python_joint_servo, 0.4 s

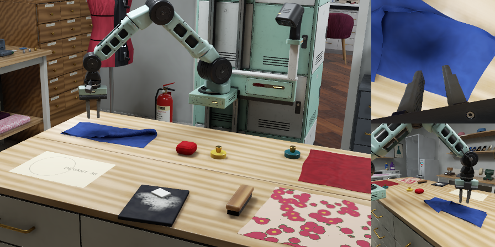R joints 36 41 -14 94 13 46 89, 603 -510 74, 1 0 -100, 58 -81 1, 28. Torso joints 698. Camera 2324 608 724, -88 -36 -32, -39 92 3
arm.servo_j([0.624, 0.711, -0.247, 1.642, 0.226, 0.810, 1.554])
arm.gripper.move(0.028)
torso.move(0.698)

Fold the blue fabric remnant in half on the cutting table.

arm.servo_j([0.530, 0.599, -0.333, 1.886, 0.295, 0.698, 1.790])
